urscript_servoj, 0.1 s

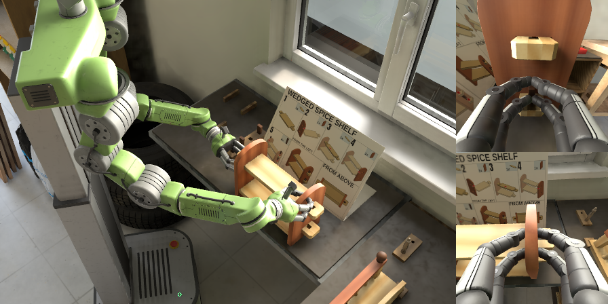R joints 31 -25 66 58 76 -88 50, 579 -279 1017, 70 44 -56, 53 -85 -1, 11, tips 19 -14 145, 18 13 145, -18 14 145, -18 -14 145. L joints 1 -39 59 44 109 -69 -3, 452 -8 903, 49 -84 -22, -86 -51 1, 0, tips 18 4 145, 18 -5 145, -18 -7 148, -18 7 148. Torso joints 814. Base. Camera 245 -1096 2201, 9 67 -74, 98 -17 -3
servoj([0.5380, -0.4319, 1.1542, 1.0117, 1.3261, -1.5332, 0.8731]) # right
rq_move(232) # right
set_thumb([0.019, -0.014, 0.145]) # right
set_index([0.018, 0.013, 0.145]) # right
set_middle([-0.018, 0.014, 0.145]) # right
set_ring([-0.018, -0.014, 0.145]) # right
servoj([0.0242, -0.6733, 1.0286, 0.7682, 1.9071, -1.1994, -0.0492]) # left
rq_move(255) # left
set_thumb([0.018, 0.004, 0.145]) # left
set_index([0.018, -0.005, 0.145]) # left
set_middle([-0.018, -0.007, 0.148]) # left
set_ring([-0.018, 0.007, 0.148]) # left
set_torso([0.814])
set_base([0.000, 0.000, 0.0000])

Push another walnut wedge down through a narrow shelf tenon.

servoj([0.5382, -0.4321, 1.1546, 1.0117, 1.3278, -1.5338, 0.8738]) # right
rq_move(255) # right
set_thumb([0.019, 0.009, 0.133]) # right
set_index([0.017, -0.020, 0.125]) # right
set_middle([-0.019, -0.020, 0.125]) # right
set_ring([-0.019, 0.020, 0.124]) # right
servoj([0.0265, -0.6599, 1.0148, 0.7584, 1.9108, -1.2011, -0.0587]) # left
set_thumb([0.018, -0.018, 0.131]) # left
set_index([0.018, 0.028, 0.122]) # left
set_middle([-0.018, 0.032, 0.120]) # left
set_ring([-0.018, -0.033, 0.119]) # left
set_base([0.000, 0.000, -0.0002])
